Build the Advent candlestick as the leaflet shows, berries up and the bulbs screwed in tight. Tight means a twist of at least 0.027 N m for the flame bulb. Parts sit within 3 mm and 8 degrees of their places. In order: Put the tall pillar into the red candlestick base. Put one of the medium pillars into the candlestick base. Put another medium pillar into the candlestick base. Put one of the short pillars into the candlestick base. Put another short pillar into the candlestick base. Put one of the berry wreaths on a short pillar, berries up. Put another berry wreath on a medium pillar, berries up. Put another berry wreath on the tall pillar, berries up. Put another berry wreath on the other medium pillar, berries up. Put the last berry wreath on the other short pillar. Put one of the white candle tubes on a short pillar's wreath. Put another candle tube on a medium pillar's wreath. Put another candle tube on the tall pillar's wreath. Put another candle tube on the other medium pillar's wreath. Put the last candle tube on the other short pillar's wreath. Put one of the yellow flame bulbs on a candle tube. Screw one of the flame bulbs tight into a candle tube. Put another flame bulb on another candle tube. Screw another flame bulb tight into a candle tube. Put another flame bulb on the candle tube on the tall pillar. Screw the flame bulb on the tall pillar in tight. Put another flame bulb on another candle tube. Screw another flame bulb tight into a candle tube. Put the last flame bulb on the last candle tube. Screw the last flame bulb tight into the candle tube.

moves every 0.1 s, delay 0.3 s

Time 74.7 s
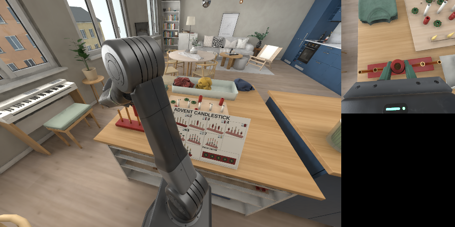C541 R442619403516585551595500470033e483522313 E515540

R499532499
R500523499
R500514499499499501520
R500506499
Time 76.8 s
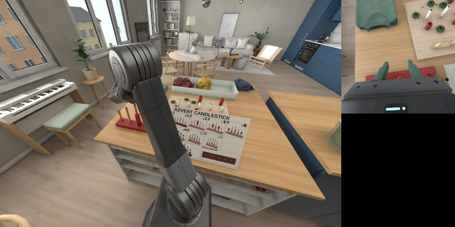C541 R448621420517584551595501468053e481526322 E515540

R521505551502502500500
R525506550502503499500
R529506549502503499500
R535505544502502500500
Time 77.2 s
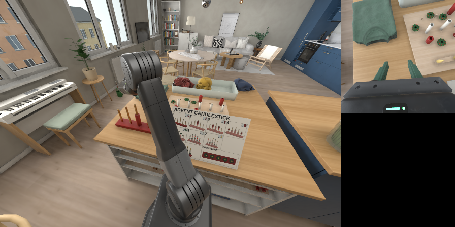C541 R456621443519584551594500465053e480533335 E515540

R540505537502502500500
R546503529503503499500
R550503522503503499500
R553503515502503499500
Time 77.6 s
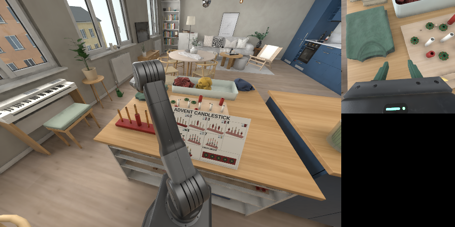C541 R469624463522583552592500461053e482543349 E515540

R554504509
R554504505502502500500
R554504502502503500500
R555506500501503499500
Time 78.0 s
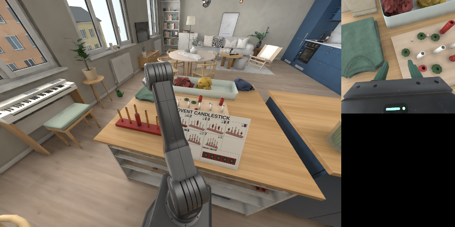C541 R490626472525581553590500457053e490546356 E515540

R557507499501502499500
R557508499501502499500
R556507499502503499500
R555506500
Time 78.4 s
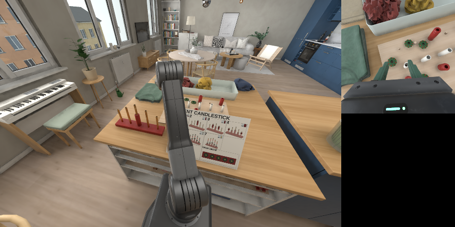C541 R514629474527580554589500454053e500545359 E515540

R556504500501503500500
R556505500501503499500
R556506500501502499500
R557506500501502499500
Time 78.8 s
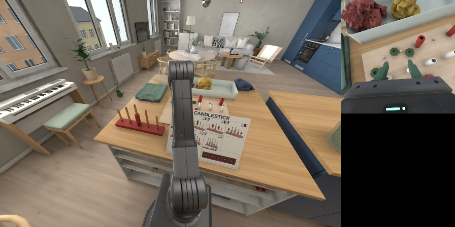C541 R538632475530579554587500452053e511546361 E515540

R558505500502503499500
R557504500502503499500
R557503500501502499500
R557504500501502499500
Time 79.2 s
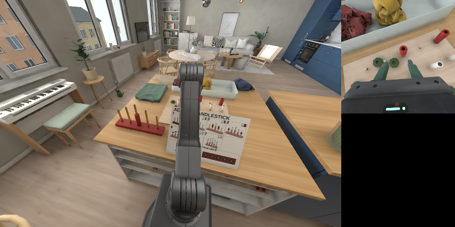C541 R562635476533578554586500448053e522549364 E515540

R556504500501503499500
R554504499501503499500
R554504498502502499500
R552504498502502499500
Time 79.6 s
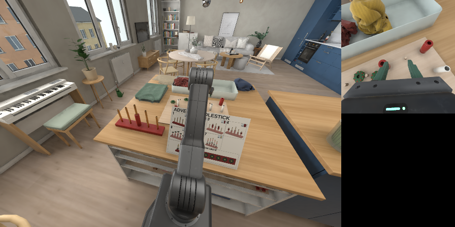C541 R587637476535576554584500445053e533554366 E515540

R547504499501502499500
R538503499
R529502499501502499500
R519502499
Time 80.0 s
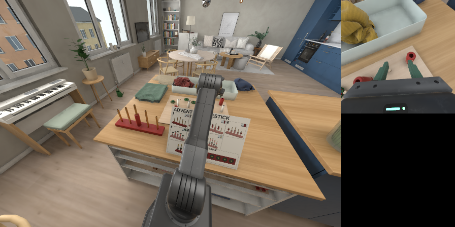C541 R609640477538575554582500442053e545562369 E515540

R511502499
R504502499
R501500499
hold
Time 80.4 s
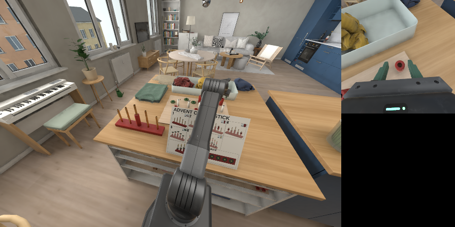C541 R621641477539574554581500441053e551568370 E515540

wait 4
R497498499
hold
hold
hold
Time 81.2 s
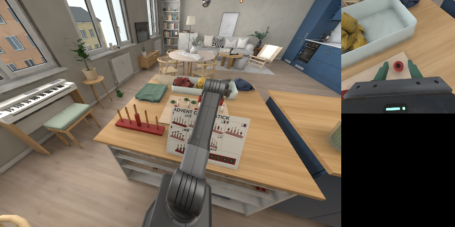C541 R622642477540574554581500441053e552569371 E515540

R500506499
R500514500
R501523502
R502526504
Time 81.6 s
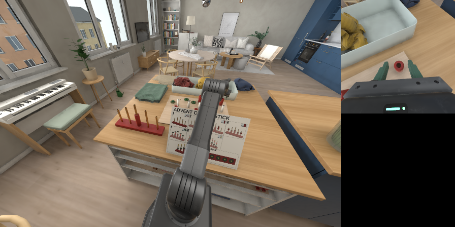C541 R621642477540574554581500441053e552569371 E515540

R502522503
R502513501
hold
hold
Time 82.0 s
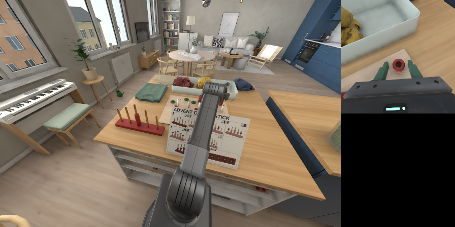C541 R622652478539574554581500441053e553574373 E515540

R499499499500500500472
R500500499
hold
hold
hold
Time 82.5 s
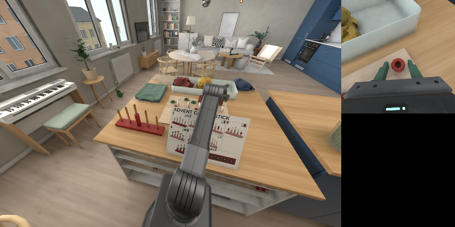C541 R623654478540574554581500441053e554576374 E515540

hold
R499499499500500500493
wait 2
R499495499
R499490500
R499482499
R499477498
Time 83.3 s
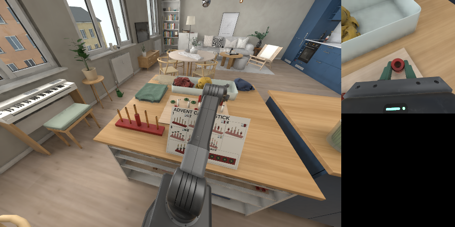C541 R623654478539574554581500441032e554577374 E515540

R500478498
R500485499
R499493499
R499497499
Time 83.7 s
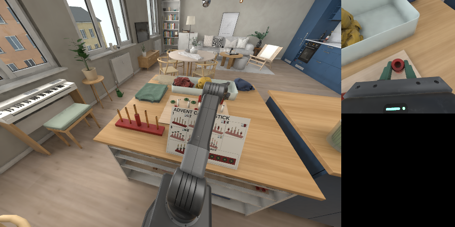C541 R623647478539574554581500441033e553573372 E515540

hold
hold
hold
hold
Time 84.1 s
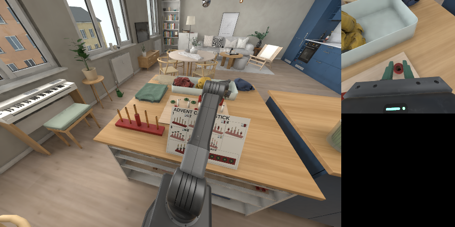C541 R623644478539575554581500441025e553572372 E515540

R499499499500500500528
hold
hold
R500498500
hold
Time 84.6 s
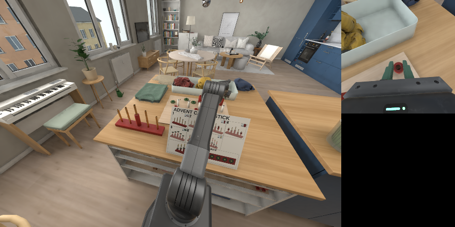C541 R623645478539575554581500441025e553572372 E515540

R499499499
hold
hold
R499498499
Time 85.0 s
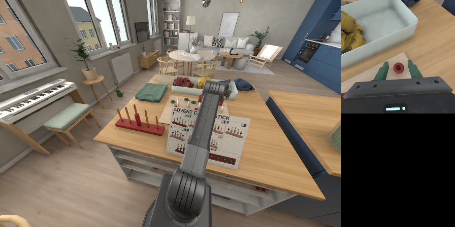C541 R623644478539575554581500441053e553572372 E515540

R499493498
R498488497
R496491495
R495498493
hold
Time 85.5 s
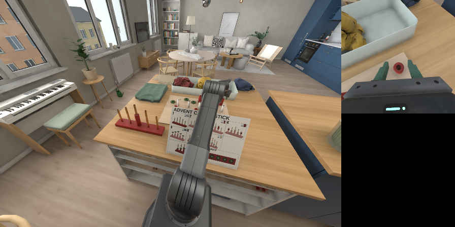C541 R623643478539574554581500441053e553571372 E515540

hold
hold
R499507500
R499514502
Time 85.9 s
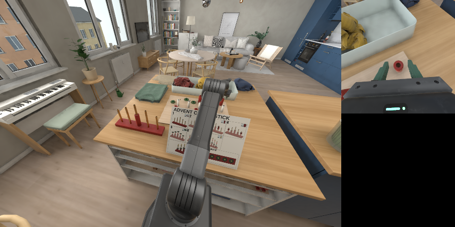C541 R621642476539574554581500441053e552568370 E515540

R500522503
R502525504
R503521503
R502513501
R500505500
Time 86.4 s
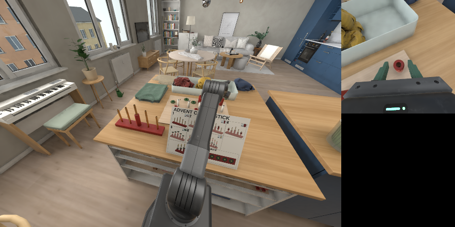C541 R621647477539575554581500441053e553572372 E515540

hold
R499499499
R499499499500500500472
hold
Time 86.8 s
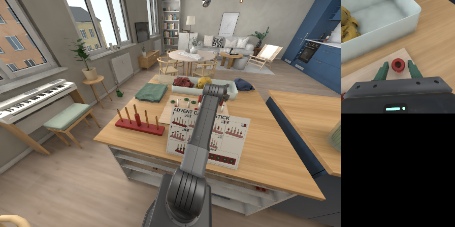C541 R622654478539575554581500441053e554577374 E515540

hold
hold
hold
hold
hold
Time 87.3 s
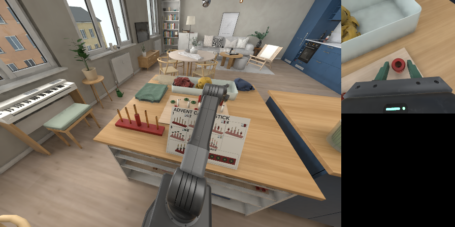C541 R622654478539575554581500441039e554577374 E515540

hold
R500495499
R500490499
R500483499
R500479499
R499479500
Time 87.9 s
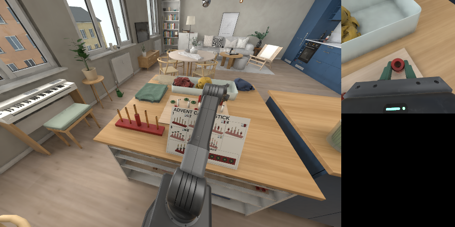C541 R623653478539575554581500441032e553576374 E515540

R499484499
R498492499
hold
hold
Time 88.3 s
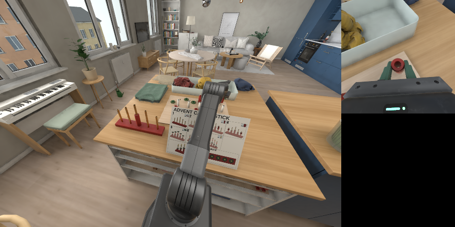C541 R623646478539575554581500441032e553573373 E515540

hold
R494496496
R487492492
R475485487500499500500
R465482482500498500500
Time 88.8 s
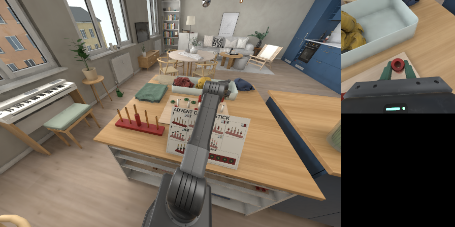C541 R622645478539575554581500441032e553572372 E515540

R456478479
R452477477500498500500
R450478476
R451482475500498500500
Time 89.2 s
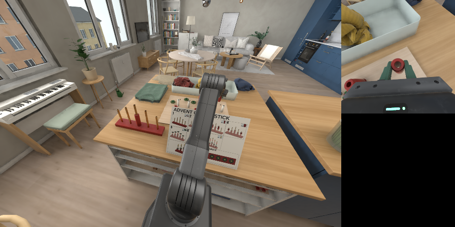C541 R611639472539574555582500442032e547561367 E515540

R450485476
R450487477499498500500
R451488477
R452489477500498501500
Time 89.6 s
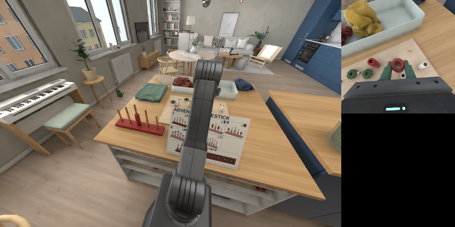C541 R590630462537574556583500444032e537544357 E515540

R450490476500498501500
R449491475500498500500
R449490476500498500500
R449489476500497501500
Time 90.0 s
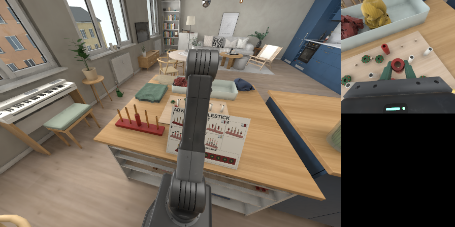C541 R569625452536574557585500447032e527534347 E515540

R450489476
R450489475500498500500
R450489475500498500500
R451489475499498500500
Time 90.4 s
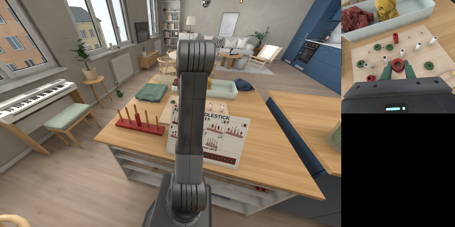C541 R544620440534574558586500450032e516524333 E515540

R451489475499498500500
R450489475500498501500
R450489475500498501500
R450490475500498500500
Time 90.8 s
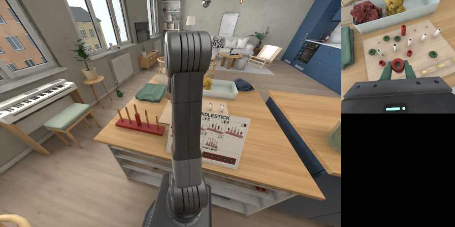C541 R526616431532574559588500452032e511520324 E515540

R450490476500498500500
R450490476499498500500
R450490476499498501500
R449490475500498501500
